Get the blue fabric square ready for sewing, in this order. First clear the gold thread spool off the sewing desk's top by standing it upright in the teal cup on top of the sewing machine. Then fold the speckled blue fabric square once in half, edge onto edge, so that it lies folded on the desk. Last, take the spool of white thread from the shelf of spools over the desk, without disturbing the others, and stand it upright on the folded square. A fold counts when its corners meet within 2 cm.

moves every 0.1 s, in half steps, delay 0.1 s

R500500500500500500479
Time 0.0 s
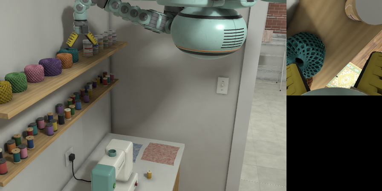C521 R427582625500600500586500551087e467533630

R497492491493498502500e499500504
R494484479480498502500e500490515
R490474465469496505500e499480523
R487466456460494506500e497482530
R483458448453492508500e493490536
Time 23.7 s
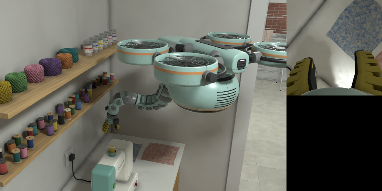C521 R454725685487598518579499562062e501675678

hold
R499502502
R500512500e501510504
R500524500e501524504
R503538499e501538503
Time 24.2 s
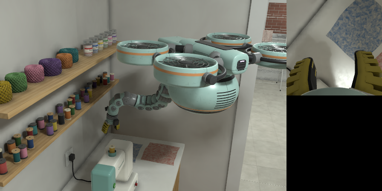C521 R454727685487597518579499562062e501676679

R500548500e502546501
R500558500e501550498
R500554500e501548498
R502546501e503546499
R502542501e502544501
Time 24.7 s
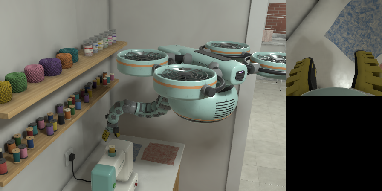C521 R454740685487597518579499562062e501688678

R502544501e500544500
R500542500e500542500
R500542500e500542500
R500542500e500542500
R500540500e500542500
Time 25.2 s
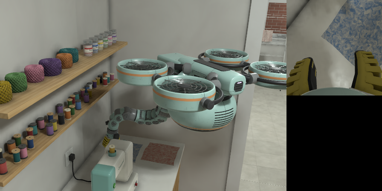C521 R454751685487597518579499562062e501700678

R500540500e499542502
R500534500e499540502
R500522500e499528502
hold
R497502501
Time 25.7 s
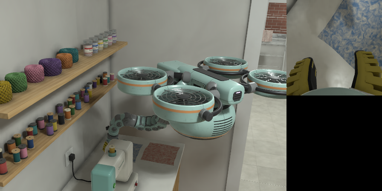C521 R454760685487597518579499562062e501710679

hold
hold
hold
R484516512497502497466
R469532524493504496500
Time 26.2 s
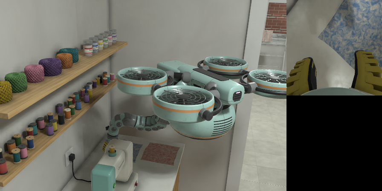C521 R453760685487598518579499562062e501710679

R464536528491504495500
R466536529493504496500e451498489
R472538521495502496500
R484540512
R494532506
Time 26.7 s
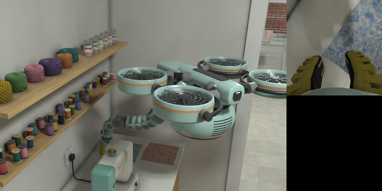C521 R445771691493599512581499559035e488709676

R499516502
hold
hold
hold
hold
hold
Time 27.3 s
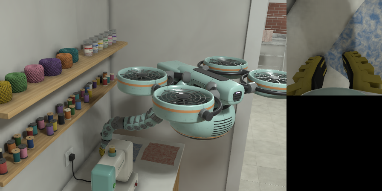C521 R445774692493599512580499559030e486709675

hold
R500502500
R500506500
R500510500
R500512500
R500512500
R500510500
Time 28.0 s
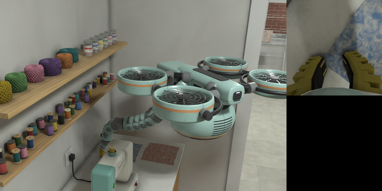C521 R445776692493599512581499559030e486709674

R502500501500500500497
hold
hold
hold
R500500500
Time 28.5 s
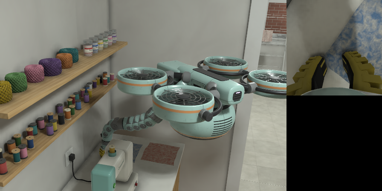C521 R445776692493599512581499559029e486710675

hold
R500502500
R500504500
R500506500
hold
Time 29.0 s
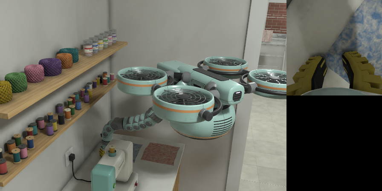C521 R445776692492599512581499559029e486709675

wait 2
R503506499500500500490
R503506499500500500490
R503506499500502500490
hold
R503506499500500500490
R503506499500500500490
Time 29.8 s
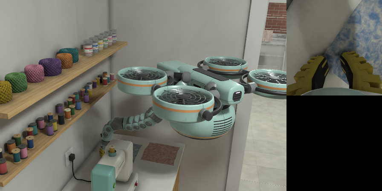C521 R445776692492599512581499559022e486709675

R503506499498500499490
R503504499499500497490
R503504499501500498492
R501504498500500500493
R503504499500500500495
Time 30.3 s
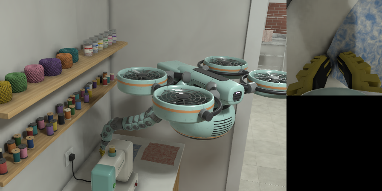C521 R445776692493599512581499559010e485709674

hold
hold
hold
hold
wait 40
R509484499500504500500
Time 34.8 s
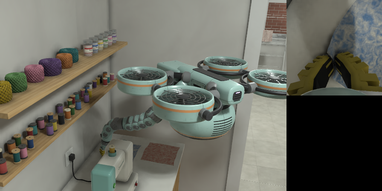C521 R445777692492599512581499559004e485709674

R516464497498508499500
R524454497498512499500
R529452495499518497500
R545462491497528497500
R554474488493540496500
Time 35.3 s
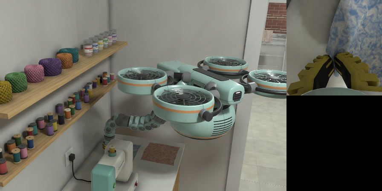C521 R450766691494599512587499550003e493710678

R562490488494544494500
R561498486493542496500
R564508484494542494500
R563516486495540494500
R561522486495538494500
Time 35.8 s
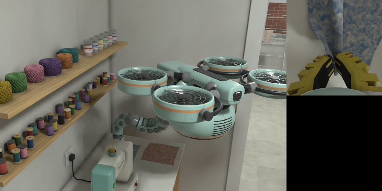C521 R467764687501600507599498514003e505714680

R559526485495538496500
R550528487495532496500e544518495
R543526489497526497500
R525514493498516499500
R509506497498506499500
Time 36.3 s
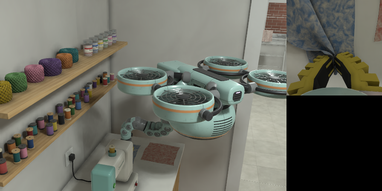C521 R480771684506600503599495485003e517719678

hold
hold
hold
hold
R508506494
R519512487
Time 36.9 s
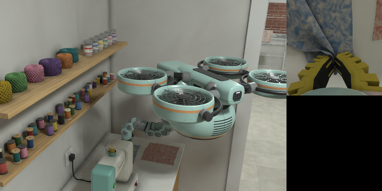C521 R481771684506600503599495484003e518720678

R524514484
R521512486500500500531
R513510492
R508506496
R503500499
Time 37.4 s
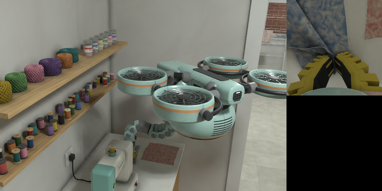C521 R485774681506600503599495484003e523722675

R504500499
R508500501
R511500499
R513502498
R518502497
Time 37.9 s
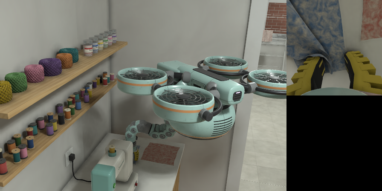C521 R487774680506600503599495484036e524722675

R520502496
R523502495
R525502495
R524502497
R524502497
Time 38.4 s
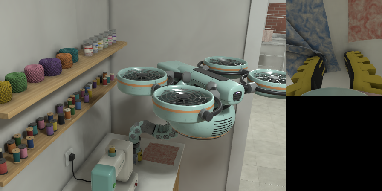C521 R493774679506600503599495484036e530723674

R522502497
R513508498
R504514499
R500512500
R502504501
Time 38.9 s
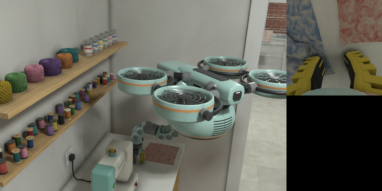C521 R497776679505600503599495484036e534723673

R504490499
R503474499501500498523
R497456501500500500500e497478524
R495446503e495460555
R482450517503498499500e478452571
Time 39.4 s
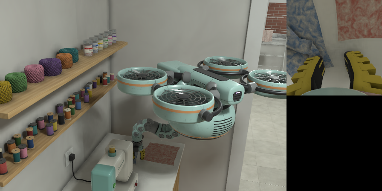C521 R497769679505600503599496484040e534721675

R459462537508494496500e451450568
R441474553509492497500e436450562
R431484560511492499500e432452548
R428492561512494502500e432466529
R426492561512492502500
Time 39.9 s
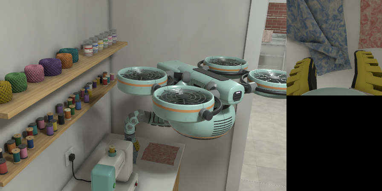C521 R483762691506599510599495489061e522708691

R426492561512492502500
R430494562514492502500
R436494555514492502500
R446494546510492501500
R463496530508494501500
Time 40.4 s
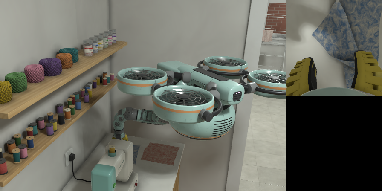C521 R465760706504598520600497495061e504704691

R484498516
hold
hold
hold
R499518516496504501467
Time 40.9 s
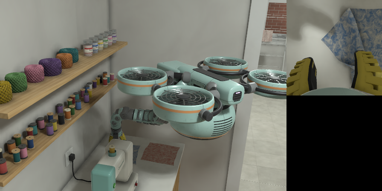C521 R462760709504597523600497497061e499703689

R500536534491510501500
R502546540489512503500
R500546540489512503500e461504502
R499546529493508502500
R497540516497502501500
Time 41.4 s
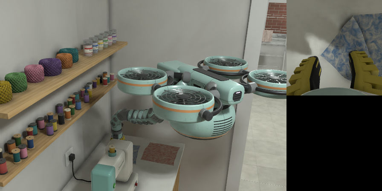C521 R462770718505599514599497488044e493704689

R501528503
hold
hold
hold
hold
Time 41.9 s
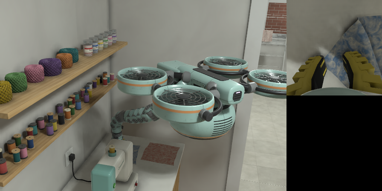C521 R462775719505599514599497488030e488703688

hold
hold
R498500499
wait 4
R500504500
R498508499
R500512500
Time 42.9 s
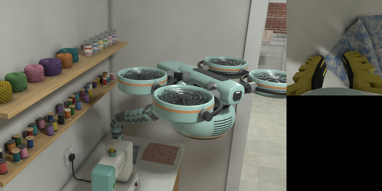C521 R462775719504599514599497488030e487703688

R502514501
R500500500500500500496
R505498497
hold
R502502501
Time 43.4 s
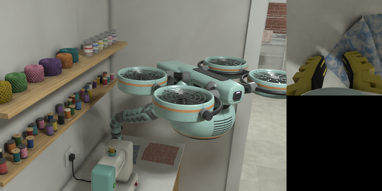C521 R461776718504599514599498488030e486703688

hold
R500500500
hold
R504502501
R504506501
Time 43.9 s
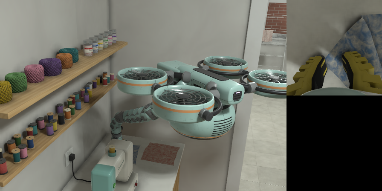C521 R461776718504599514599498488029e486703688

hold
hold
R503506499501500498490
R503506499501500498490
R503504499500500500490
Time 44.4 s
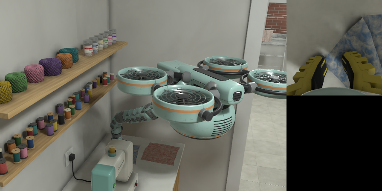C521 R461776719504599514599498488028e486703688

hold
R503504497500500500490
R503504499501500498490
R503504499500500500490
hold
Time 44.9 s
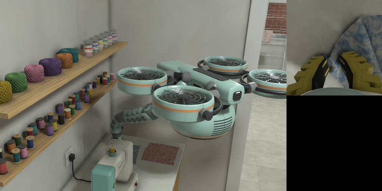C521 R461776719504599514599498488022e486703688

R501504496500500500490
R501504498500500500492
R501504498500500500494
hold
hold
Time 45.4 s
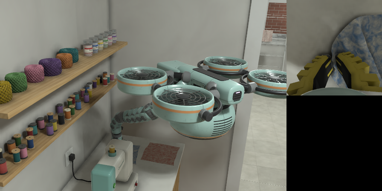C521 R461776719504599514599498488007e486703688

hold
hold
hold
hold
hold
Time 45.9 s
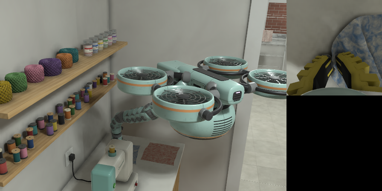C521 R461776719504599514599498488007e486703688

hold
hold
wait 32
R511484499499496497500
R516466501497492497500
R522452505496488499500
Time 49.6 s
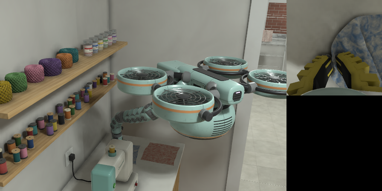C521 R462775719504599513599498488006e487703688

R527450508494482498500
R537460510489470494500
R545474510485460493500
R551488512483456495500
R560506510483456495500
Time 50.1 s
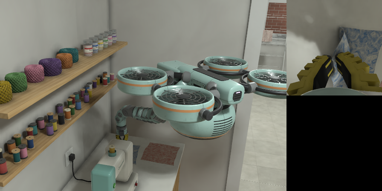C521 R470764721505600508599495510006e502702696

R555518511483456495500
R551526510485458495500
R546528506487464496500
R542528505489470496500
R524516503
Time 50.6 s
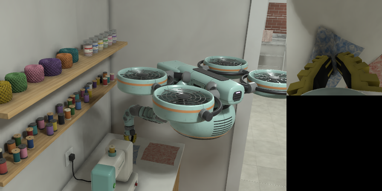C521 R485769724509600496588494548006e511705702

R508504502498494499500
hold
hold
hold
hold
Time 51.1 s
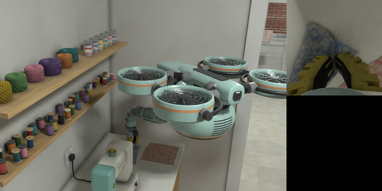C521 R488771724510599494583495555006e512706702

hold
hold
hold
R511506504
R522512505
R527516507
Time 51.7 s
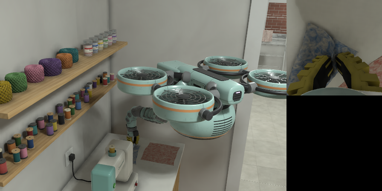C521 R490772725510599494584495555006e513706702

R523514505500500500528
R515508505
hold
R502500501
R504500501
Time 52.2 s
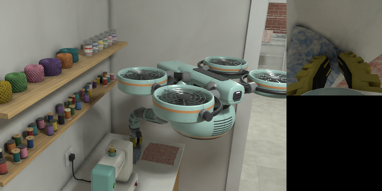C521 R494774726510599494584495555018e517707703

R507500504
R508500507
R512502508
R516502509
R518502510
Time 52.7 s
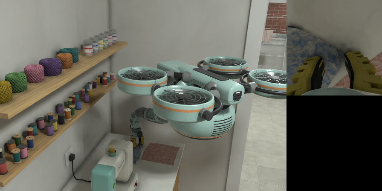C521 R496774727510599494584495555036e518707704

R517502512
R519502512
R520500515
R520498515
R519500512
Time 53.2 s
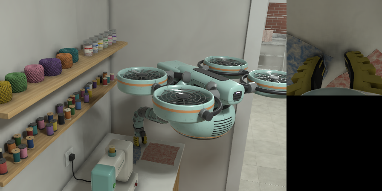C521 R501775731510599494584495555036e521707705

R510508507
R503516503
hold
R501504498
R503492499
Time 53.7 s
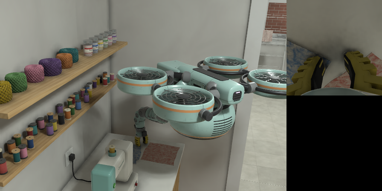C521 R503776732510599494583495555036e521708706

R503474499500502500509
R499458497
R494450492
R483454474501500498500
R474462456e508494494
